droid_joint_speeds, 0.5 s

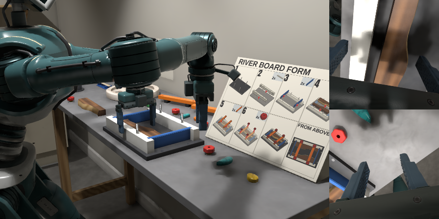R joints 102 40 -98 93 -80 89 -118, 492 -187 141, 0 0 -100, -16 -99 0, 50. L joints 77 31 -84 121 80 -95 20, 348 73 55, 0 0 -100, 93 37 0, 110. Torso joints 384. Base. Camera 223 -1056 456, 18 94 -29, 98 -20 -2

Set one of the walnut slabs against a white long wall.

[0.00, 0.00, 0.00, 0.00, 0.00, 0.00, 0.00, 0.54, -0.04, 0.00, -0.03, -0.01, -0.06, 0.03, -0.01, 0.00, 0.000, 0.000, 0.000, 0.000]
